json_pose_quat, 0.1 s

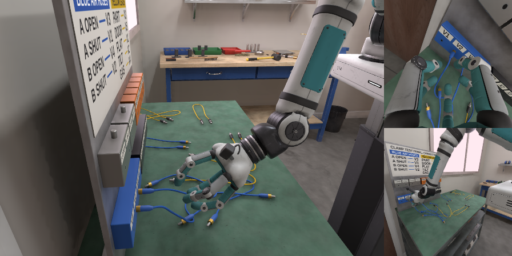R 670 371 156, 83 19 -53, 6 -97 -25, 50, tips 0 -33 147, 31 -10 146, 19 26 146, -19 26 147, -31 -10 147. Base. Camera 662 797 520, 0 -90 -45, -100 -1 1
{"arm": {"position": [0.670, 0.371, 0.156], "rotation": [0.125, -0.874, 0.031, -0.469], "gripper": 0.050, "thumb": [0.000, -0.033, 0.147], "index": [0.031, -0.010, 0.146], "middle": [0.019, 0.026, 0.146], "ring": [-0.019, 0.026, 0.147], "little": [-0.031, -0.010, 0.147]}, "base": [0.000, 0.000, 0.000]}

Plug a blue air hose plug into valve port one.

{"arm": {"position": [0.636, 0.355, 0.154], "rotation": [0.143, -0.887, -0.037, -0.438], "ring": [-0.019, 0.026, 0.146], "little": [-0.032, -0.010, 0.147]}}
